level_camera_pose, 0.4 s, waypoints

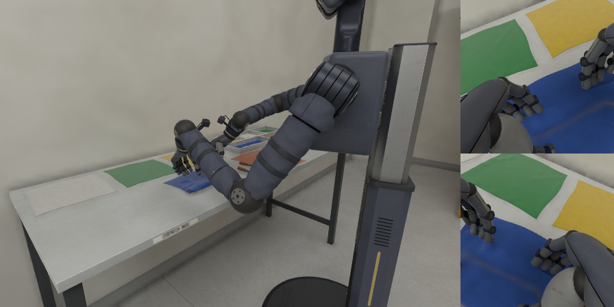R -75 355 1024, -14 92 -36, -79 11 60, 54, tips 15 8 125, 21 75 126, 4 79 125, -12 80 122, -27 79 109. L -145 355 946, 34 92 18, 69 -11 -71, 46, tips 15 -17 124, 21 -76 126, 4 -80 126, -12 -79 121, -27 -86 109. Base. Camera 1211, 0 29 96, 100 0 0
R481589506486592464421511560054t500500500i500500500m500500500r500500500l500500500 L464589487534592518569489429046t500500500i500500500m500500500r500500500l500500500 B500500500

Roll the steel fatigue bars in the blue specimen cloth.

R480591505486592463421513561023t500517500i500486500m500484500r500482500l500485500 L464591487535592518570488429017t500486500i500514500m500518500r500516500l500520500
